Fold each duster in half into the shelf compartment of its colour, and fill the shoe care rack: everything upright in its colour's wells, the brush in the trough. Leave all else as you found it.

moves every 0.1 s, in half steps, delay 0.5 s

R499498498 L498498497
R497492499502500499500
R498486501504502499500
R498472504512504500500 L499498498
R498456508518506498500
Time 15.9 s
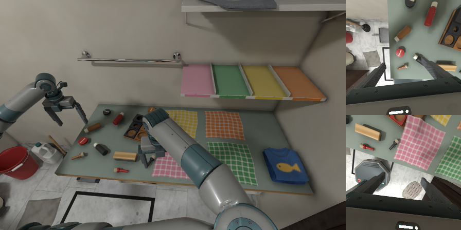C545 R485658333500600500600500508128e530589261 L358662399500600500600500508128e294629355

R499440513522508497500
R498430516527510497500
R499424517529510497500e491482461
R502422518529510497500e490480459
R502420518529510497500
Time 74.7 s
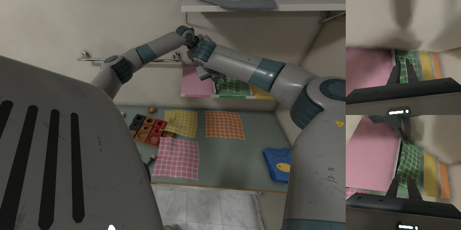C545 R554606414543573554589454492027e578556310 L557607460569565532570429493019e439579396

R498492482 L497492478
hold
hold
hold
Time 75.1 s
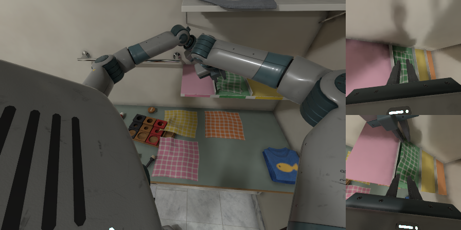C545 R552600407543573554588454492027e581551307 L555602453573561531566425493019e431580396

hold
R497498485 L498496487
R494498473501500502505 L495496474500500500504
R489498454499500503500 L488496456
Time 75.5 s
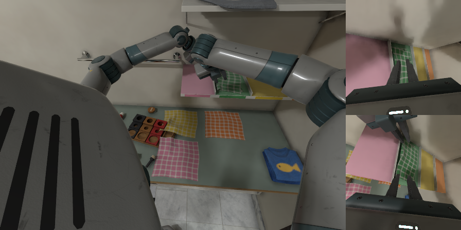C545 R552599405542573554589454492027e581551306 L555602451574560531565424493019e429580396

R485498438501500504500 L482496436499500503500e474494500
R482496421501500504500 L477496417e463490498
R481494409501500504500e533488471 L474494407
R478496402499500506500e532486469 L474498402499500503500
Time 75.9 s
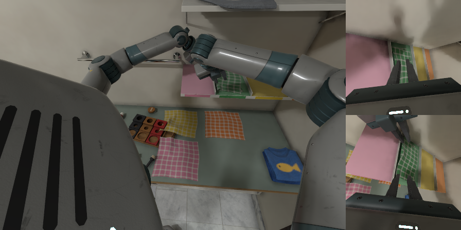C545 R552599404542573554589454492032e582550306 L554602449574560531565424493023e428580396

R477494400500502507505 L476494401499500503505
R476500401 L473498401
R475500404499500506500 L473496401499500503500
R473500405497500507500 L473496401501500504500
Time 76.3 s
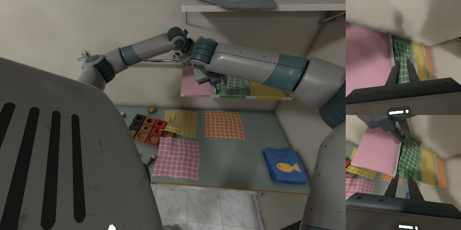C545 R549599392540573554590457492032e587549301 L551601437573561531566425493023e421578396

R472498403498500508500 L475496399
R474500402 L476500401
R473500405499500506503e512484482 L476502406498502504505
R471508412499500506500e501462480 L473508412
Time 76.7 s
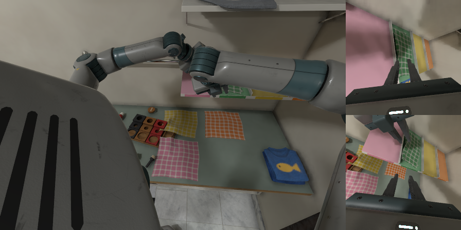C545 R545599376538574555591460491037e592547296 L546601421572562531567426494028e415577395

R470516422500502507506e496462483 L471516419499500506500
R467532435498502508500e497484495 L466532434499500510500
R467546450498502511504 L466548448501500516505
R465562465499500513500 L465564465501500523500
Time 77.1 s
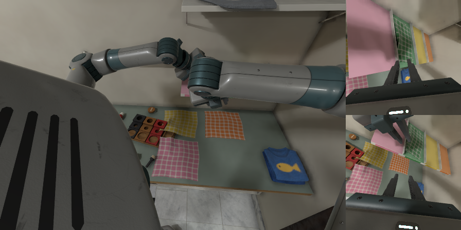C545 R540599360535576555593463492038e595545293 L542601404571563532568427493033e412576395

R463574476500500514505 L465578475502500525504
R462586482502500513500 L465584483501500528500
R460590486502500513504 L464588485501502528504e511512502
R461592488502500513500 L462586486503500527500
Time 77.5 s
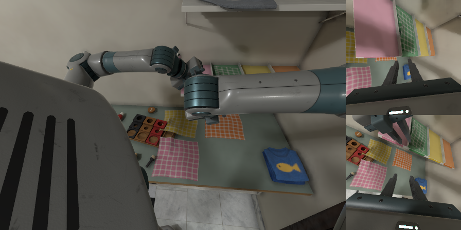C545 R534604348532577555594467491048e594541292 L536606393568566531571430494038e411576394

R459592489502500513505 L461588488503500527504
R459592489502500513500 L458590487503500527500
R460590490502500513500e489580527 L457592490501500528500
R461588492500498512500e488576522 L458590491503500527500
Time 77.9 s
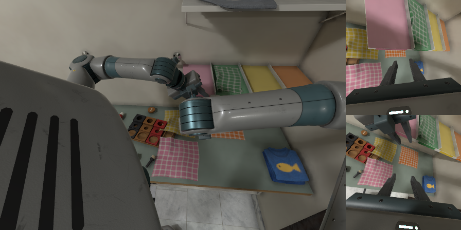C545 R528618345526579555596475491057e593551298 L530620389557576532581442493046e412579395

R461586495500498512500 L462590494503500527500e518526502
R462588496500498512500 L465588497502500525500e520522501
R463588498502500511505 L467586500502500525505
R464590500501500509500 L465586501501500523500
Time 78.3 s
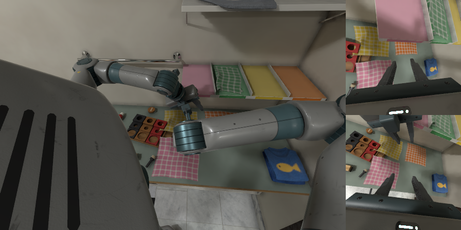C545 R521634344520581556598482490062e591565304 L523636388545583533589455492050e414582395

R464588500501500509500 L468584502503500522497
R461588499501500509497e481582508 L468582502503500522500
R461588502501500509500e480576506 L469584501504500524500
R460588500501500509500e474574505 L469582501503500522500
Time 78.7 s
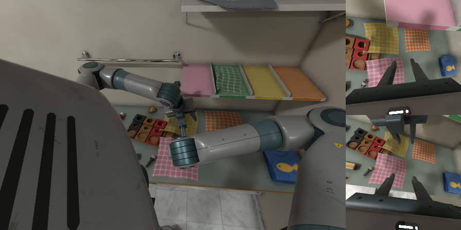C545 R515649344515582556599489491063e588578307 L517651388532588534595469491055e417587395

R461590502501500509500 L468582502503500522500
R462586501 L468578502502500521500
R468578502502500506500 L471570500503500519500e527528497
R477560501502498506500 L478554500503500515500
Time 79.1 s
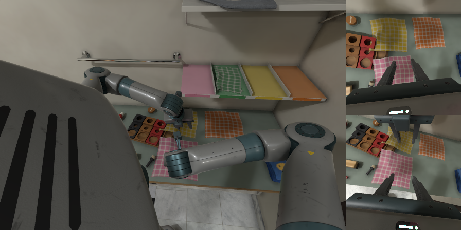C545 R508665345511582556599494491064e583593309 L511666389520592535598482491052e420593395

R484542498 L486538500502500511500
R493522497
R498508497501500502500
L499500498
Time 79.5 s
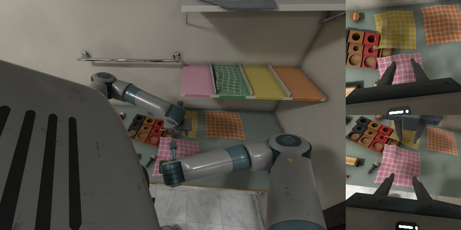C545 R501680345507582556600498490064e579606310 L506680389508593536599495491052e424599395

hold
hold
hold
hold
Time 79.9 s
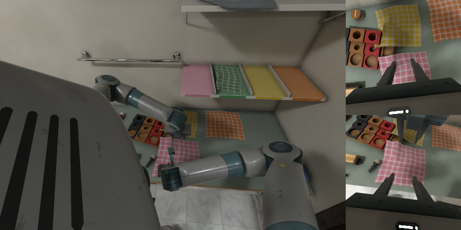C545 R500686346505582557600500491064e578611309 L504685390504593537600500491052e425600394

hold
R500498500 L501498497
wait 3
R499504498e497496502 L502502499
R500510500 L502510499
R498520501 L501520502
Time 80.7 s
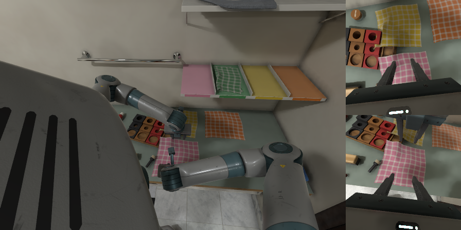C545 R500686346505582557600500491064e578611308 L504685390504593537600500491052e425601394

R498526501 L499528503
R497534502 L501536504
R496540505 L502542506
R496542505 L502546506501500502500
R498544504e492522496 L502546506
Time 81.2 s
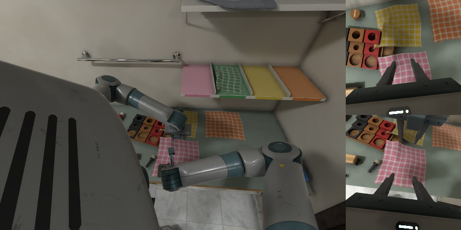C545 R500688346505582557600500491064e578611309 L504687390504593537600500491052e426602394

R499542506 L502544506
R497542507 L502544506e507520496
R498540504 L499542506e507518496
R498536504 L501536504
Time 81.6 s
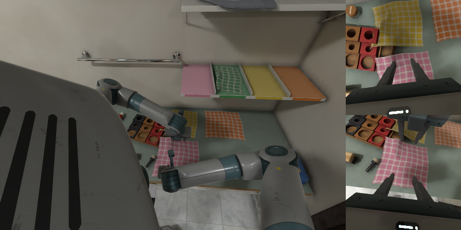C545 R499694347505582557600500491064e576616308 L504694391503593537600500491052e426606393

R499526503 L499528503
R498518501 L500520500
L500510500
R499504498
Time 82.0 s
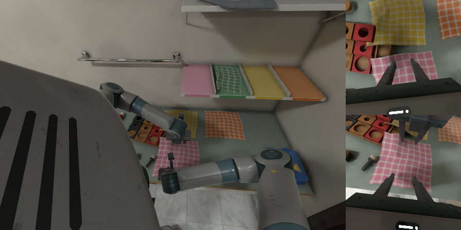C545 R498702349505582557600500491064e575620307 L504703393503593537600501491052e427610392

hold
hold
hold
hold
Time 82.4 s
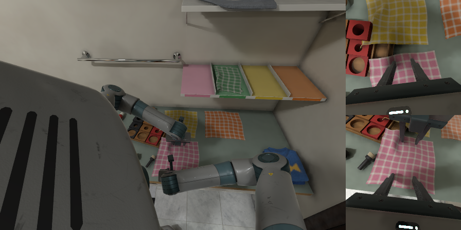C545 R498706349505582557600500491064e574623306 L504707394503593537600501491052e428612392

L501500497
R502502499 L501502497
R502504499 L501504497
R502506499 L501506497
hold
R502506499
